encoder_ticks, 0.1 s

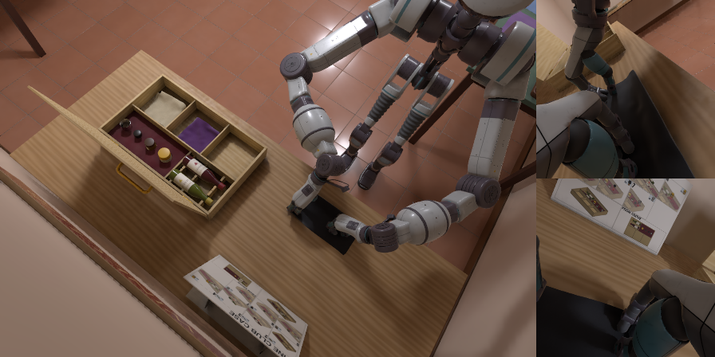R joints 78 33 -69 94 27 -80 73, 811 -116 841, 0 0 -100, 96 -28 0, 10, tips 22 43 153, 29 73 155, 6 74 154. L joints 75 26 -51 72 82 -75 -56, 798 71 841, 0 0 -100, -7 100 0, 10, tips 22 -43 154, 30 -74 154, 6 -73 154. Torso joints 482. Base. Camera 1333 -40 2197, -37 -17 -91, -58 81 8
2940,2427,1265,3115,2353,1134,2881,10,22,43,153,29,73,155,6,74,154,2904,2345,1469,2869,2986,1197,1405,10,22,-43,154,30,-74,154,6,-73,154,482,0,0,2048

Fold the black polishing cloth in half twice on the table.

2940,2425,1265,3111,2354,1135,2880,10,22,43,153,30,73,155,6,74,154,2903,2346,1469,2868,2986,1197,1404,11,21,-42,153,30,-74,154,6,-73,154,481,0,0,2048
